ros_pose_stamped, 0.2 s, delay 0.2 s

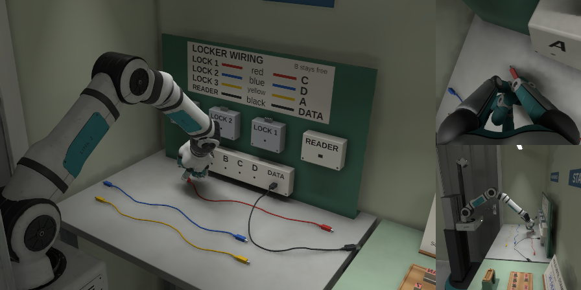R 773 128 54, 38 55 -75, -42 -61 -67, 31, tips 0 19 123, -21 7 81, 15 21 147, -16 21 147, 11 13 101. Base. Camera -394 -711 788, 77 48 -41, 53 -85 1
pose: {position: {x: 0.7732, y: 0.1283, z: 0.0542}, orientation: {x: -0.892, y: 0.278, z: -0.107, w: 0.341}}
gripper: {position: 0.0312}
thumb: {thumb_x: 0.0000, thumb_y: 0.0189, thumb_z: 0.1228}
index: {index_x: -0.0213, index_y: 0.0066, index_z: 0.0814}
middle: {middle_x: 0.0152, middle_y: 0.0209, middle_z: 0.1470}
ring: {ring_x: -0.0155, ring_y: 0.0209, ring_z: 0.1465}
little: {little_x: 0.0114, little_y: 0.0130, little_z: 0.1007}
base: {forward: 0.0000, left: 0.0000, turn_left: 0.000}

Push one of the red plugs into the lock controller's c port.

pose: {position: {x: 0.7816, y: 0.1411, z: 0.0327}, orientation: {x: -0.892, y: 0.273, z: -0.105, w: 0.344}}
gripper: {position: 0.0369}
thumb: {thumb_x: 0.0000, thumb_y: 0.0269, thumb_z: 0.1078}
index: {index_x: -0.0196, index_y: 0.0064, index_z: 0.0918}
middle: {middle_x: 0.0153, middle_y: 0.0213, middle_z: 0.1471}
ring: {ring_x: -0.0153, ring_y: 0.0212, ring_z: 0.1471}
little: {little_x: 0.0178, little_y: 0.0095, little_z: 0.0940}
